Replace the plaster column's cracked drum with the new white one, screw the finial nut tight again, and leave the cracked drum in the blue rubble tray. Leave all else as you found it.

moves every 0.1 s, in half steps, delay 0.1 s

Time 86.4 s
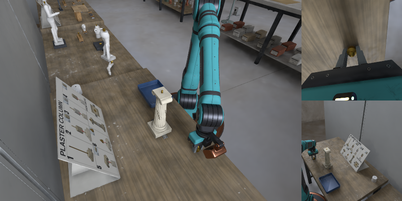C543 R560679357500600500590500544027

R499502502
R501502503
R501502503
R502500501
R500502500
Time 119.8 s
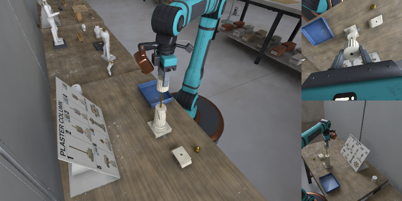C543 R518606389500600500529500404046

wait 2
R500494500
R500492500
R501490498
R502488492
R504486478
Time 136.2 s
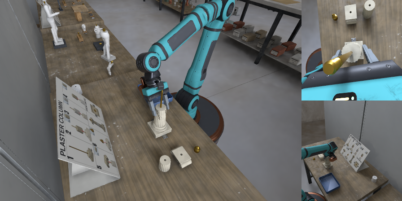C543 R518649387527588461418500443064

hold
R502498501500500500496
hold
R500498500500500500496
hold
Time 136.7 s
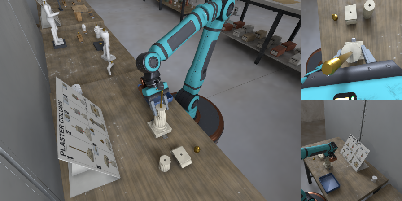C543 R518649387527588461418500443052

R502498501500500500496
hold
R501498503500500500496
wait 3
R502496501
R502492501
R502486501
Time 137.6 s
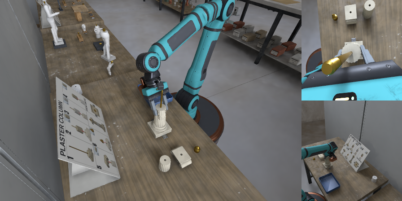C543 R518649387527588462418500443051

R501482503
R501482503
R502482501
R502482501
R502482501
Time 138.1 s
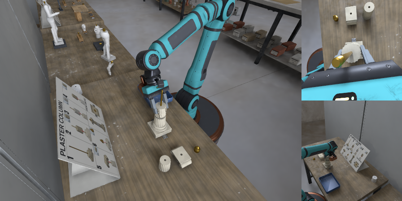C543 R518645388527588462418500443051

R502482501
R502484501
R501484503
R501484503
R502482501
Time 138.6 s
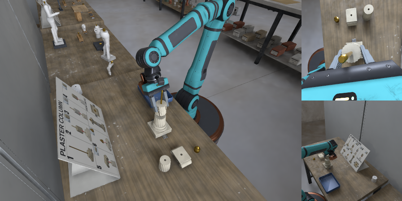C543 R518643388527588462418500443051

R502482501
R502480501
R501482503
R500482500
R500484500
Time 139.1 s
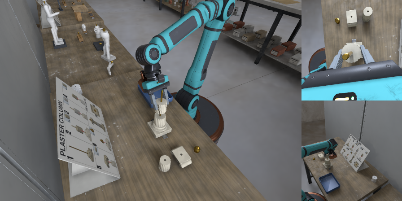C543 R518639388527588461418500443051

R500482500
R502482501
R502482501
R502482501
R502482501
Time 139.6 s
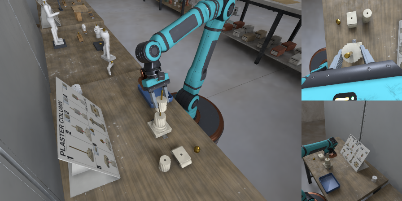C543 R518636387527588462418500443051

R501482503
R501482503
R502482501
R502482501
R502482501
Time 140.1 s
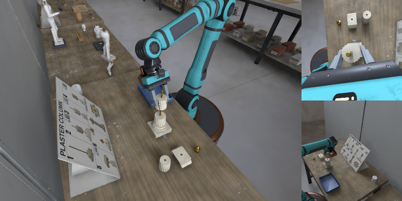C543 R518633387527588462418500443051

R502484501
R502484501
R502484501
R502482501
R502482501
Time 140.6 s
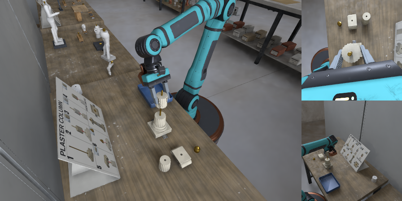C543 R518630387527588461418500443051

R502482501
R502482501
R502482501
R502482501
R502482501
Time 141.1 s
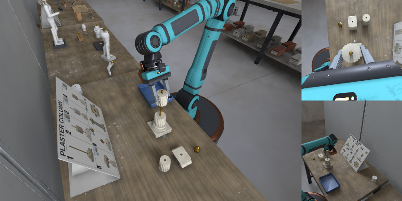C543 R519627387527588462418500443051

R502482501
R502482501
R502482501
R501482503
R501482503
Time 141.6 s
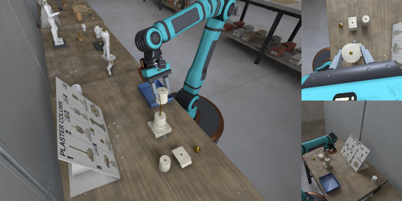C543 R519623387527588462418500443051

R502482501
R502484501
R502484501
R503484502
R503484502
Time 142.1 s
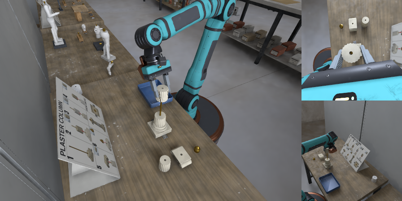C543 R519620387527588461418500443051

R501484503
R501484503
R501482503
R502482501
R502482501
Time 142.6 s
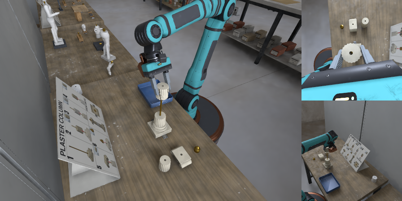C543 R519617388527588462418500443051

R502482501
R500484500
R500482500
R500482500
R502482501
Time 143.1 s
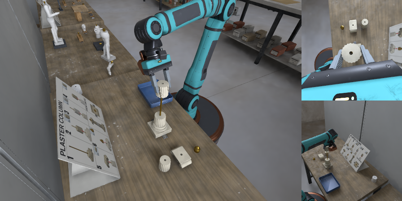C543 R518614387527588462418500443051

R502482501
R502482501
R502482501
R502482501
R502482501
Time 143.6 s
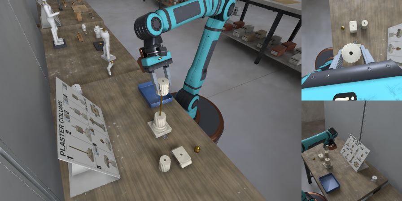C543 R519611387527588462418500443051

R502482501
R502482501
R502482501
R501486503
hold
